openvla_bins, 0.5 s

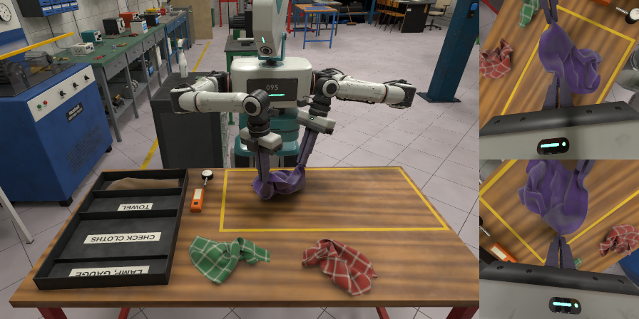R 79 59 955, 12 84 53, 68 32 -66, 5. L 220 3 1034, -25 92 29, -58 -38 72, 5. Base. Camera 1535, -2 -85 -53

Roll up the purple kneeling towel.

110 94 121 118 179 139 0 130 109 99 115 167 140 1 128 128 128
